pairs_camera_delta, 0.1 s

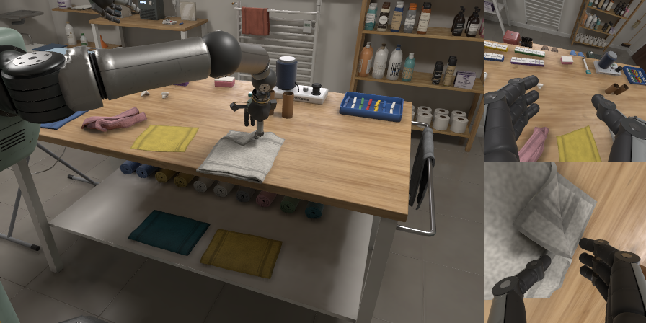R 45 -117 1324, -9 56 82, -21 -82 54, 40, tips 0 -30 145, 23 28 146, 0 28 147, -23 28 147. L -404 -520 1306, 49 12 86, 87 6 -50, 76, tips 0 48 145, 23 -46 147, 0 -46 147, -23 -46 147. Camera 1466, -1 -86 -51

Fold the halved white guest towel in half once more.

R: position x=-3 y=+2 z=-1 rotation rx=+4.9 ry=-8.6 rz=-3.3 grip=+1 thumb thumb_x=+0 thumb_y=+0 thumb_z=+0 index index_x=+0 index_y=+0 index_z=+0 middle middle_x=+0 middle_y=+0 middle_z=+0 ring ring_x=+0 ring_y=-1 ring_z=+0 | L: position x=+0 y=+0 z=+0 grip=-1 thumb thumb_x=+0 thumb_y=+0 thumb_z=+0 index index_x=+0 index_y=+1 index_z=+0 middle middle_x=+0 middle_y=+0 middle_z=+0 ring ring_x=+0 ring_y=+0 ring_z=+0
